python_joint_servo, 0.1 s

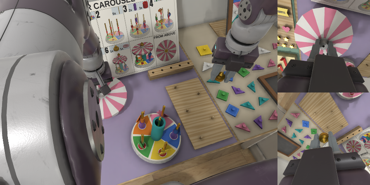R joints 5 20 48 93 0 19 -155, 394 -221 1010, 0 0 -100, 50 86 0, 28. L joints -7 72 13 66 0 29 8, 533 127 886, 0 0 -100, 0 -100 0, 25. Torso joints 880. Base. Camera 149 109 1469, 49 -16 -86, -31 -95 0
right.servo_j([0.094, 0.344, 0.844, 1.629, -0.007, 0.325, -2.703])
right.gripper.move(0.028)
left.servo_j([-0.130, 1.260, 0.226, 1.150, -0.001, 0.502, 0.134])
left.gripper.move(0.025)
torso.move(0.880)
base.move(0.000, 0.000, 0.000)

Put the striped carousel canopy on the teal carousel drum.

right.servo_j([0.094, 0.343, 0.844, 1.630, -0.007, 0.325, -2.703])
right.gripper.move(0.018)
left.servo_j([-0.131, 1.159, 0.233, 1.223, -0.001, 0.530, 0.134])
left.gripper.move(0.015)
